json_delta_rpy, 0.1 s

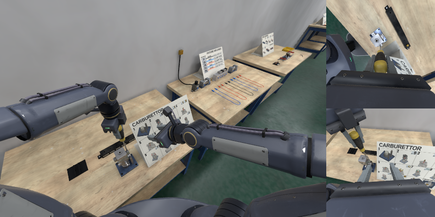R 376 9 324, 51 57 -64, 75 -67 0, 54. L 398 169 306, 0 0 -100, 99 -12 0, 29. Base. Camera 54 -5 772, 72 -4 -69, -6 -100 0

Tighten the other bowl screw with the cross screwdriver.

{"left": {"position": {"x": -0.4, "y": 0.1, "z": -2.8}, "grip": 0.24}}
